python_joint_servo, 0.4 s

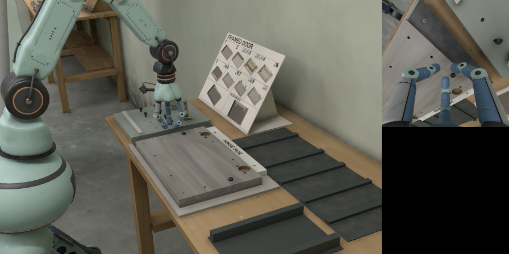R joints -4 19 117 -2 35 -10, 406 24 65, 0 -1 -100, 97 26 0, 25, tips 0 -20 147, 18 10 147, -18 10 147. Torso joints 255. Base. Camera -71 -1340 699, 34 84 -41, 92 -40 -5
arm.servo_j([-0.062, 0.327, 2.046, -0.036, 0.614, -0.169])
arm.gripper.move(0.025)
arm.move_thumb(0.000, -0.020, 0.147)
arm.move_index(0.018, 0.010, 0.147)
arm.move_middle(-0.018, 0.010, 0.147)
torso.move(0.255)
base.move(0.000, 0.000, 0.000)

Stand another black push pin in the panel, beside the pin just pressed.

arm.servo_j([-0.210, 0.343, 2.029, -0.065, 0.620, 0.000])
arm.move_thumb(0.000, -0.021, 0.147)
